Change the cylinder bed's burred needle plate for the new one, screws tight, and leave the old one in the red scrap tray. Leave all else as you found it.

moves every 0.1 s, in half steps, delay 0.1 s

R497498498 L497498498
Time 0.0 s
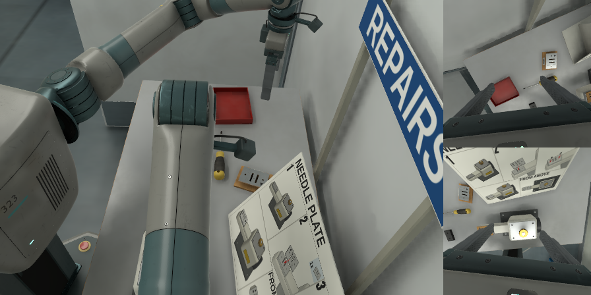C549 R491646342500600500471500404128e481617267 L543661460500600500471500404128e481630505

B496501500
B485505500
L494496501 B470510500
B458513500
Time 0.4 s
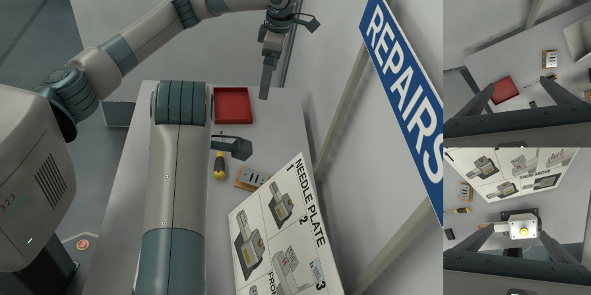C549 R490647343499600500471500404128e478616269 L542662460499600500471500404128e479630507

B450516500
R496498499 B446517501
B448516500
B454514500
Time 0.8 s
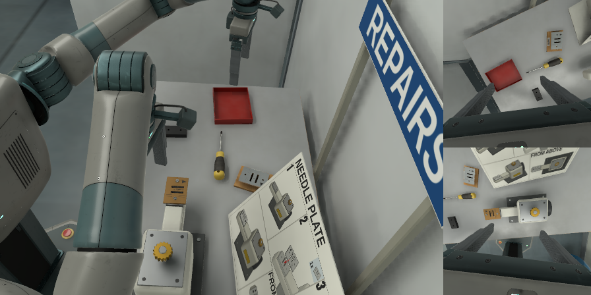C549 R468646358500600500472500404128e460616281 L519661476500600500471500404128e460630519

B464512500
B477508500
hold
hold
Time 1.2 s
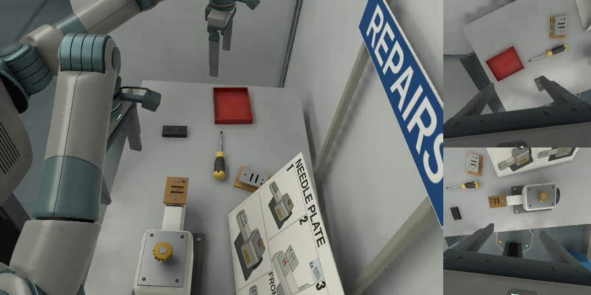C549 R456646366500600500471500404128e446617290 L508661484500600500471500404128e447630528

hold
hold
hold
hold
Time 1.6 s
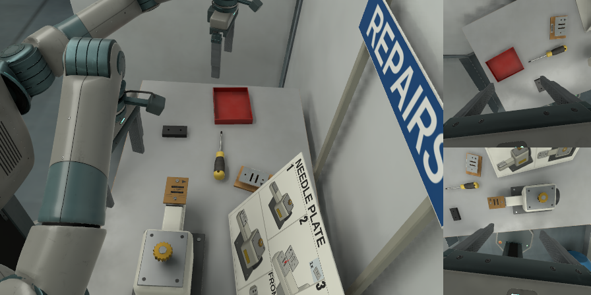C549 R457646365500600500471500404128e446617290 L509661483499600500471500404128e447630528

hold
hold
hold
hold
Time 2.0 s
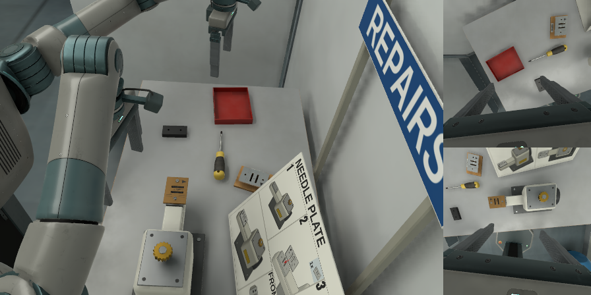C549 R457646365500600500471500404128e446617291 L509661483500600500471500404128e447630529

hold
hold
R498490499e502494501 L498488499e504492498
R497476498e502480501 L498474499e504478498
R497458498e502462501 L497458498e504460498
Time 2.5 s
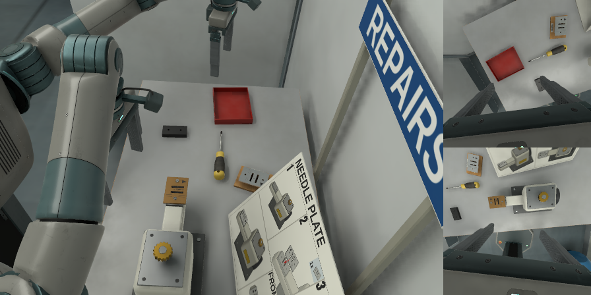C549 R457645366500600500471500404128e446616291 L509660483500600500471500404128e447630529

R497444498e501448503 L497444498e504446498
R497432498e499440504 L497430498e505440496
R497434498e499442504 L497434498e505442496
R498440499e501448503 L497440498e505448496
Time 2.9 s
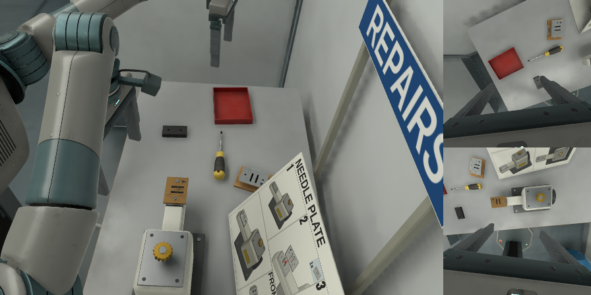C549 R457637365500600500471500404128e446608291 L509652483500600500471500404128e447622528

R497448501e501450503 L498446499e504450498
R497450501e502452501 L498448499e504452498
R496446499e502450501 L497444501e504448498
R497442498e502448501 L496442499e504446498
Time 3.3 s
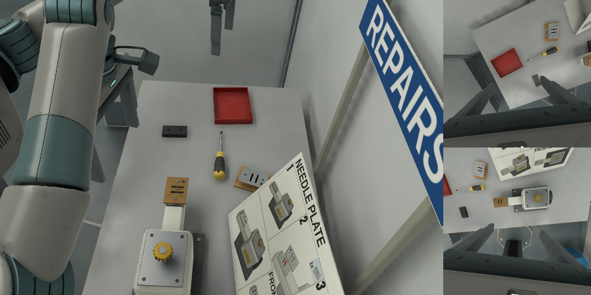C549 R457627366500600500471500404128e446599291 L509642483500600500471500404128e447613528

R497442498e502448501 L496442499e501444498
R497450498e502452501 L497450498e501448498
R497466498e503464499 L497464498e500456500
R497482498
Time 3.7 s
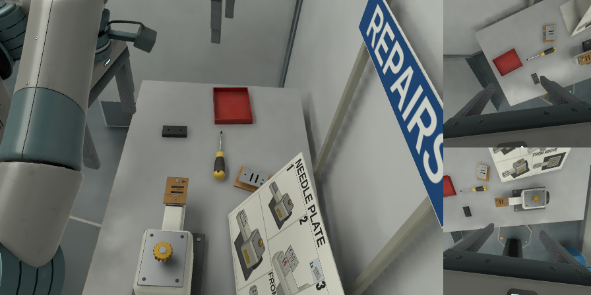C549 R457617366500600500472500404128e446589291 L509633483500600500471500404128e447603528

hold
L498496499
hold
hold
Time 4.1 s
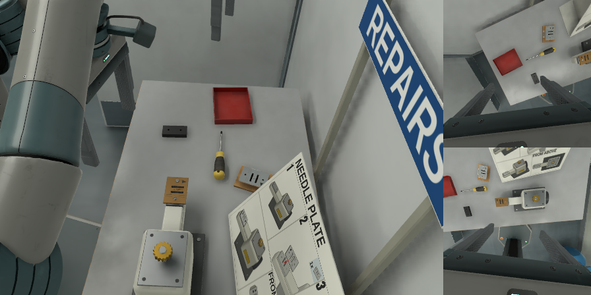C549 R457616365500600500471500404128e446587290 L509632483499600500471500404128e446600529

hold
L496500495500502500500
L497506491500504500496
R498498499 L497514486500510500500
L496522481500516500492
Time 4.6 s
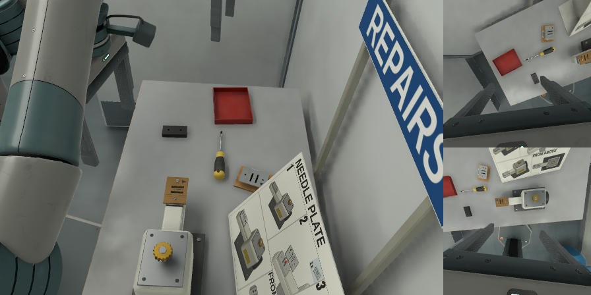C549 R457616365500600500471500404128e446587290 L509632482499600500470500405124e447600529

L495534475500522500500
L496544466500526500494
L498552460500532500500
L498558456500536500494
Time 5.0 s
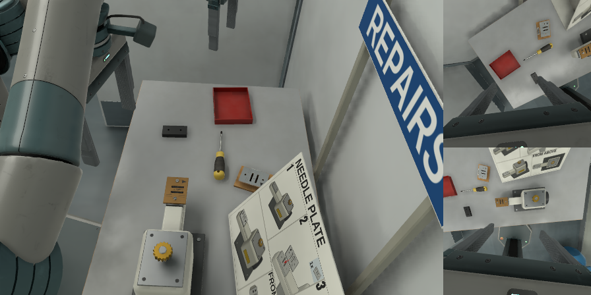C549 R457616366500600500471500404128e446587290 L508639478499600500457500410114e447602528

L498560453500536500500
L494562451498536499494
L493562450498538499500
L493564452498538499495
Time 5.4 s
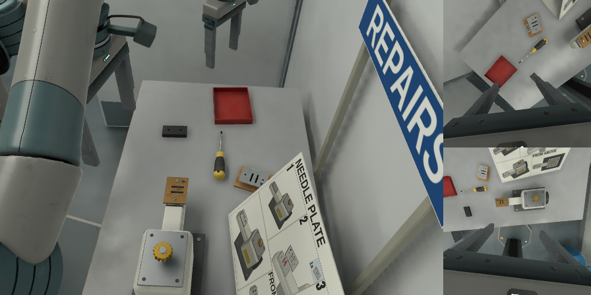C549 R457616365500600500471500404128e446587290 L508650470499600500439500421102e449605527

L496564452500538500500
L498564453500536500494e521514483
L499564451500536500500
L499564451499536497494
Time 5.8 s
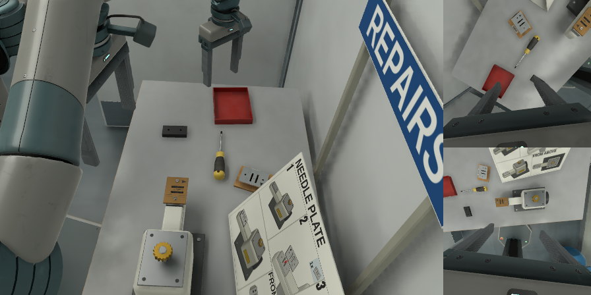C549 R457616365500600500471500404128e446587291 L508661462499600500423500437091e452608525

L496564452498538499500
L495564453498538499495
L498562453498538499500
L498562453500538500494
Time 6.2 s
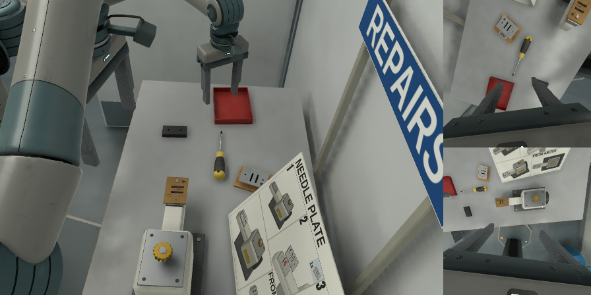C549 R457616365500600500471500404128e446587291 L508673454499600500410500456080e456611522

L499564454500536500500
L498564453500536500494
L497564455499536497500
L494562455499538497496e523524472
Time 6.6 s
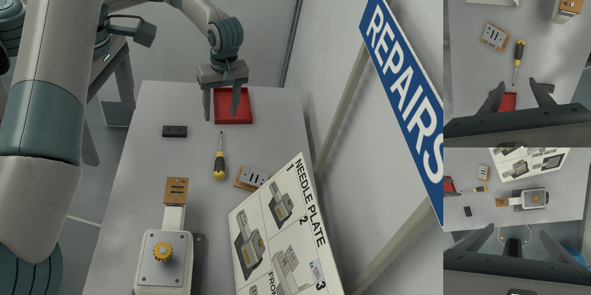C549 R457616365500600500471500404128e446587291 L508684446499600500403499477068e460616517

L494560458498536499500e523518472
L493554460500532500497e523518472
L496546466500528500500
L496536471500522500500
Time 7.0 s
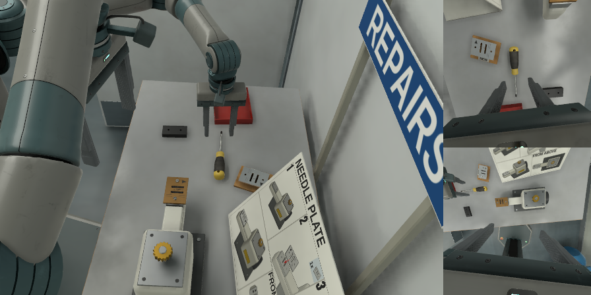C549 R457616365500600500471500404128e446587291 L507695439500600500400500497061e464619513

L496524481498516499500
L496516488498510499500
hold
L496502495
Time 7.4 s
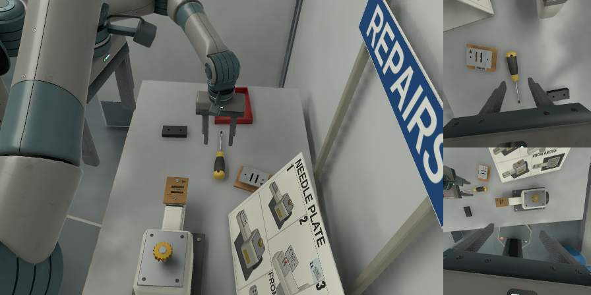C549 R457616365500600500471500404128e446587291 L507700436500600500400500507061e466622510

hold
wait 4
L497496498
L497494498
hold
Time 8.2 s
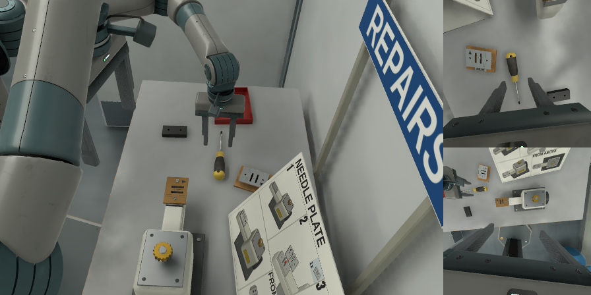C549 R457616365500600500471500404128e446587291 L507700435500600500400500507061e466622510

hold
hold
L498502499
L500506500501500498496
L501518498
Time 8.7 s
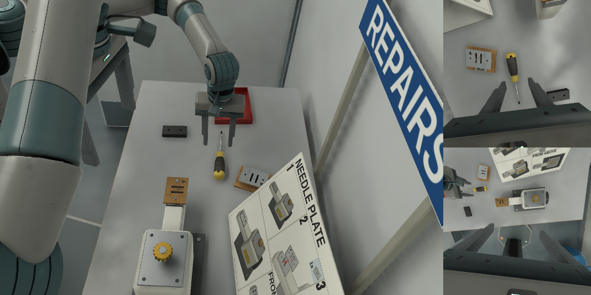C549 R457616365500600500471500404128e446587291 L507700435500600500400500507061e466622510

L502526497
L506536494
L506540494500498500495
L506542494
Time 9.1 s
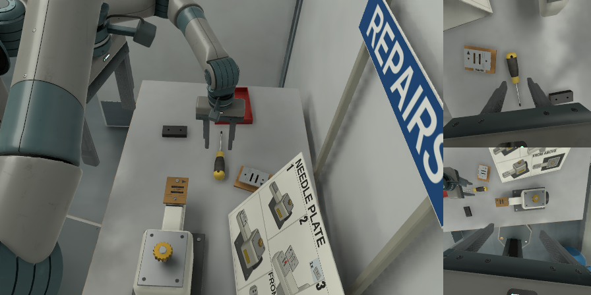C549 R457616365500600500471500404128e446587291 L508704435500600500400500507057e467624509

L505542496
L505542496
L503538495
L501528496
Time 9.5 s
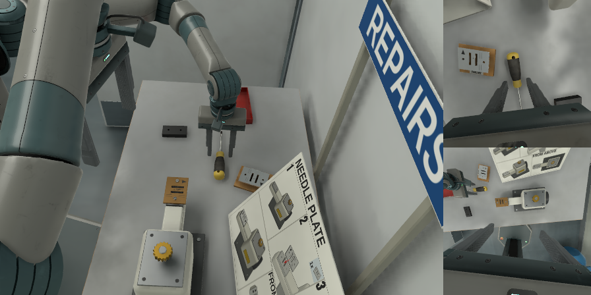C549 R457616365500600500471500404128e446587291 L509712434500600500400500506052e468627507

L497518498500500500497
hold
hold
hold
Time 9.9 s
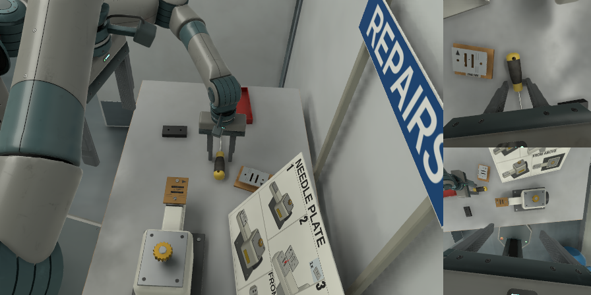C549 R457616365500600500471500404128e446587291 L509716434500600500400500506049e468630506

L498498499
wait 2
L498498499501500498460
L498498499501500498460
L497498498500500500460
L498498499500500500472
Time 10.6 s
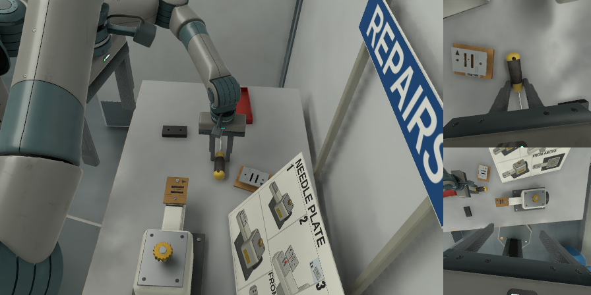C549 R457616365500600500471500404128e446587291 L509716434500600500400500506028e468630506

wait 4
R499500502503500499500e498496496 L497492501
R501500506504498498495e496492492 L497486501
R506504509508498498500e493492488 L498472499
R512506515511496498494e494500484 L497460498
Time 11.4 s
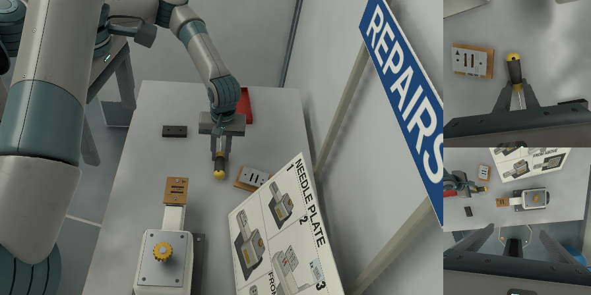C549 R458616366500600501472501404123e446586290 L509716434500600500400500506027e468629506

R520510521518496498500e491502477 L497446498
R526512527522494496493e491504474 L494436498497500501500
R528516533528492494500e488506471 L489430495494500501500
R532516538531492494493e490512472 L485426490489500502500
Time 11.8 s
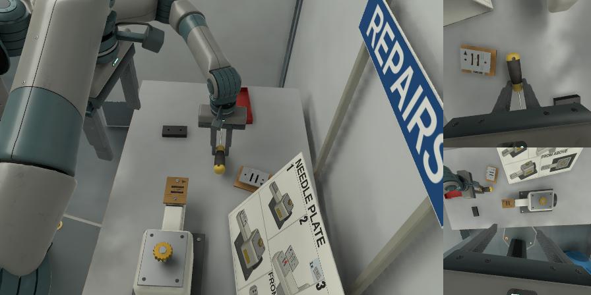C549 R461618369501600510474510404111e444585287 L509708434500600500400500506027e468626508

R533518541531492494500e497528476 L477426484482500502500
R535516541531492494494 L472428481476500501500
R535518541531490494500 L466434479473500501500
R535518538532490495493 L465438481470500502500
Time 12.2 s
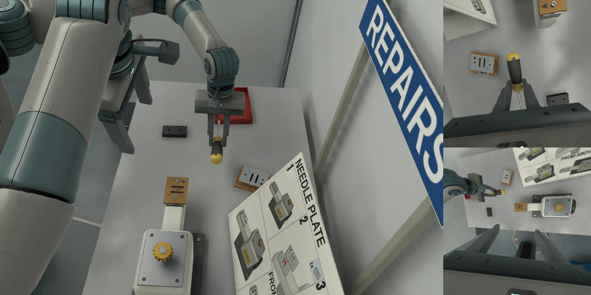C549 R467621376503596527480527406098e443588283 L506696432500600491400500506027e464622512

R536516536532492495500 L463440480470500502500
R537512534533492493493 L462440477469500503500
R536512536532492492500 L463440476469500503500
R534514535531492494493 L464440478469500503500
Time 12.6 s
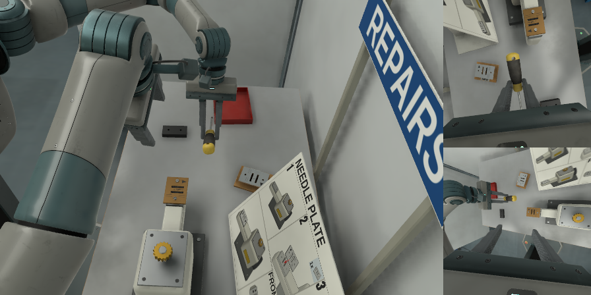C549 R474624383504589545486545412084e445600281 L500685429499596473400501506027e457619520

R532516538531492494500 L466438479470500502500
R531516540531492494493 L466434479470500502500
R529518543528492494500 L465434481470500502500
R527520542525494495495 L465434481470500502500
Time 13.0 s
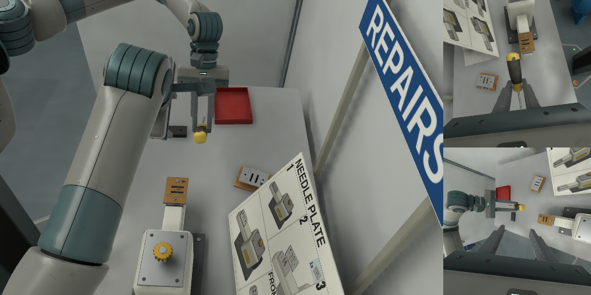C549 R480627390504580560492560421070e445612281 L494675425498590457400500506027e450618526

R521528545519496496500 L465438484470500502500
R513534545514496497496 L467442485472500503500
R507536543 L473450487476500501500
R504536537 L479458488480500501500
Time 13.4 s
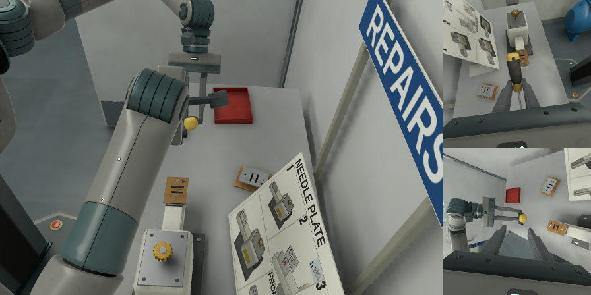C549 R484631397504572569495569428060e446622284 L489666423497582443400500505027e443616532

R499526526 L482470491
R499518516 L487478494492500502500
R497510508
hold
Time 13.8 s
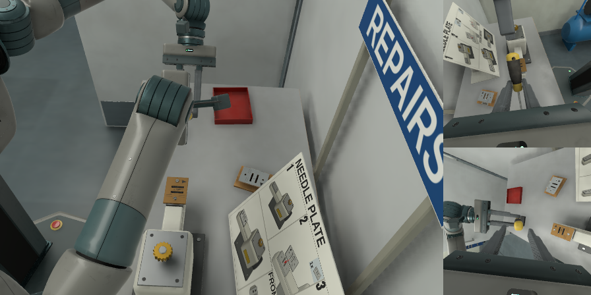C549 R485637403503571570496571429061e447625287 L486659421497575434400500505027e439615534

hold
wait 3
R495496497
R493494496
hold
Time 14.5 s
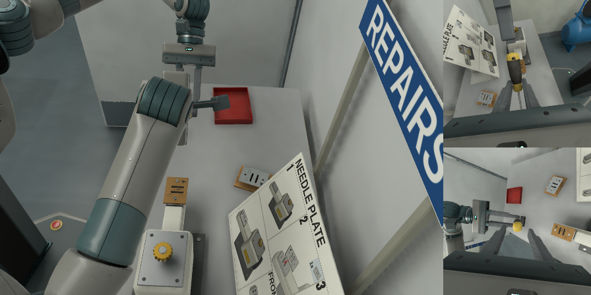C549 R485638404503571570496571429061e447626288 L486659421496575434400500505027e439615535

hold
hold
R497502501
R498506506500500500496
R498512513
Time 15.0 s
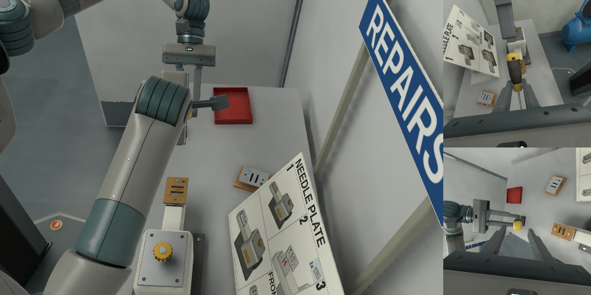C549 R485638403503571570496571429061e447626287 L486659421496575434400500505027e439615535

R499518519501500498496
R501526527
R501532534501500498496
R500536536
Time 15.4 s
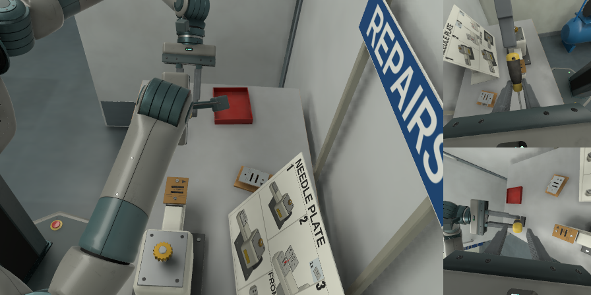C549 R485641407504571571497571429053e448628289 L486659421496575434400500505027e439615535

R500538536500500500497
R499536538
R499532538500502500497
R498530532
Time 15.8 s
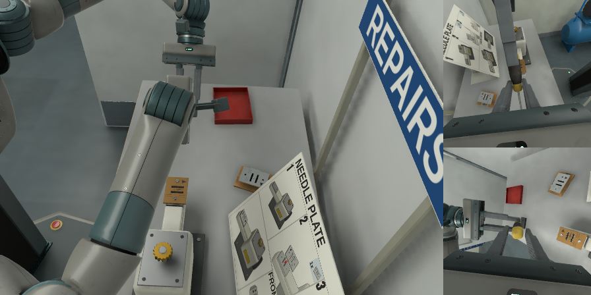C549 R486648413503571571497571429046e449631294 L486659421496575434400500505027e439615535

R494524527
R495518518
R496510509
R498506503
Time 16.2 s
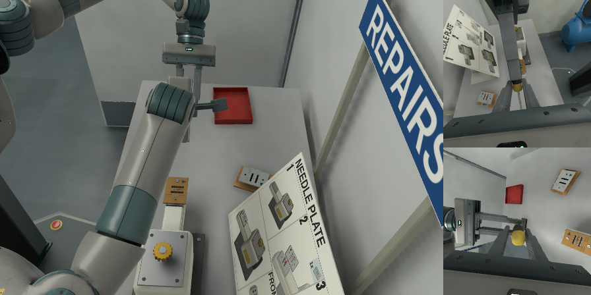C549 R486653418504571571496571429043e450634298 L486659421496575434400500505027e439615535

hold
hold
hold
R498498499500500500497
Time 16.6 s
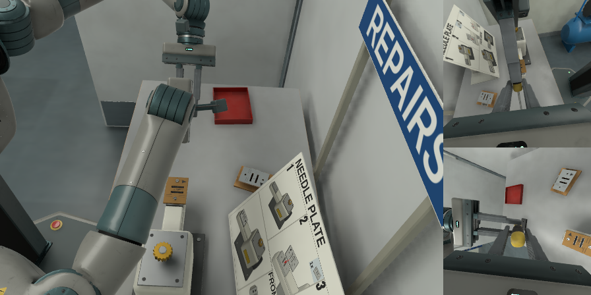C549 R486654419504571571496571429043e450634299 L486659421496575434400500505027e439615535

R498500499500500500496
R498500496
R498502496
hold
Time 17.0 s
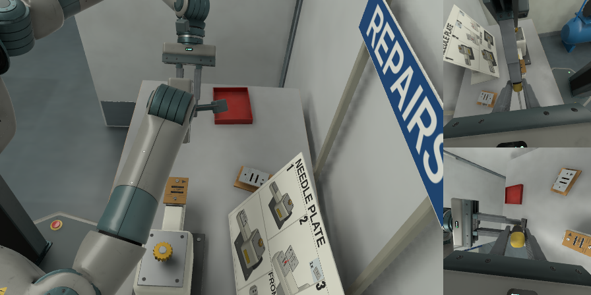C549 R486654419504571571496571429039e450635299 L486659421496575434400500505027e439615535

hold
R497498498
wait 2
R497498498501500498461
hold
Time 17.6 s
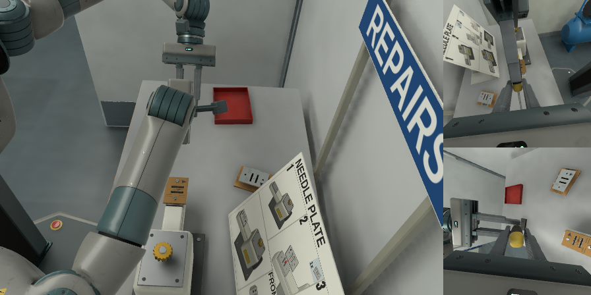C549 R486654419504571571496571429035e449635298 L486659421496575434400500505027e439615535

hold
hold
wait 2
L498496499498500499523
hold
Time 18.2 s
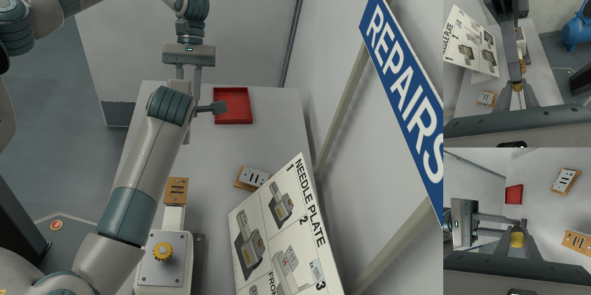C549 R486654419504570571496571430029e449635298 L486659421497575434400500505027e439615535

hold
R497496501
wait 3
R497496498499500502500 L497496501
R498496496499502502500 L498492503500500500506
